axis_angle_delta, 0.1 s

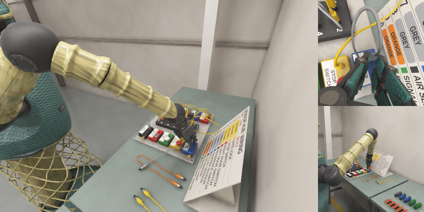R 928 -239 948, 40 20 -90, 44 -90 0, 14. Base. Camera 750 -790 1510, 3 85 -52, 100 -7 -5

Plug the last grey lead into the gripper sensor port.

position: 0.0 0.0 -0.2; gripper: 0.0
base: 0.0 0.0 0.0
